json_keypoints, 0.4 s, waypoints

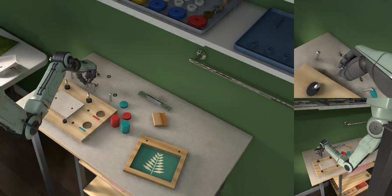R 624 325 48, 7 1 -100, 97 24 7, 2, tips 20 46 148, 31 69 151, 8 64 149, -13 51 68. Base. Camera 19 -813 1148, 48 54 -69, 77 -63 5
{"arm": {"points": [615.5, 323.8, 167.6, 613.0, 322.8, 47.1, 634.0, 327.9, 48.6], "thumb": [19.9, 45.6, 148.4], "index": [31.1, 68.7, 150.6], "middle": [8.0, 64.1, 149.3], "ring": [-13.5, 51.3, 67.6]}, "base": [0.0, 0.0, 0.000]}

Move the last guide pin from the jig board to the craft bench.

{"arm": {"points": [615.2, 323.1, 176.0, 609.5, 321.3, 55.4, 636.7, 328.0, 57.2], "thumb": [19.8, 42.0, 148.3], "index": [30.9, 72.9, 150.6], "middle": [7.9, 68.8, 149.0], "ring": [-13.4, 50.6, 67.6]}}
